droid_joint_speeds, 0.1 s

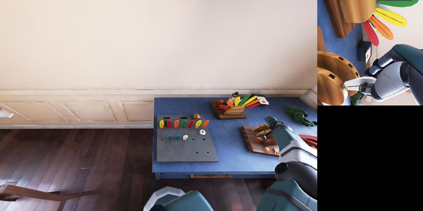R joints -23 69 51 1 -60, 843 316 196, 70 -26 -66, 39 92 5, 2, tips 16 37 124, 21 53 125, 4 53 125. Torso joints 667. Base. Head 70 50. Camera -34 245 855, 22 60 -77, 94 -34 0

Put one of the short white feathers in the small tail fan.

[0.00, 0.07, -0.06, -0.01, -0.06, 1.00, 0.000, 0.000, 0.000, 0.000, 0.000, 0.000, 0.000, 0.000, 0.000, 0.000, 0.000, 0.000, 0.00, 0.00, 0.00]
